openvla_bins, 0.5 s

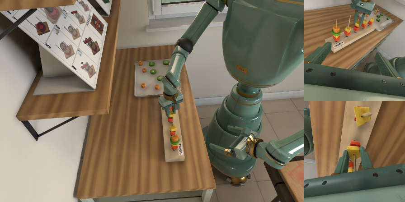R 95 60 1109, 7 69 72, -88 38 -28, 27. L 279 144 874, -58 -13 81, 73 -52 44, 110. Camera 1719, -6 -69 -72

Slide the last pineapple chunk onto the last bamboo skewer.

128 132 132 128 128 128 58 128 128 128 128 128 128 255
